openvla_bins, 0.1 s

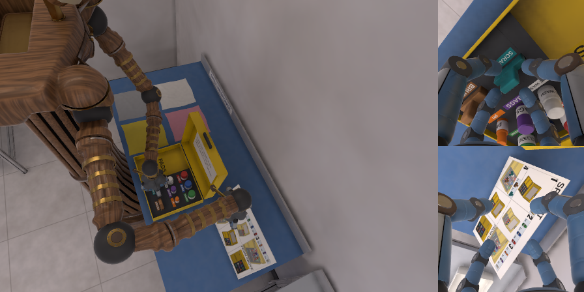R 49 283 1179, -9 33 94, 99 -9 13, 79, tips 0 -49 179, 50 0 179, 0 49 179, -50 0 179. L -371 239 1540, -11 46 88, -42 -82 38, 49, tips 0 35 179, 31 0 179, 0 -34 179, -32 0 179. Base. Camera 2392, 11 -49 -86

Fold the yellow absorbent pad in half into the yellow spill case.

128 128 128 128 128 128 104 128 128 128 128 128 128 128 128 128 128 128 128 128 128 128 128 128 128 63 128 128 128 129 128 128 128 128 128 128 128 128 128 128 128
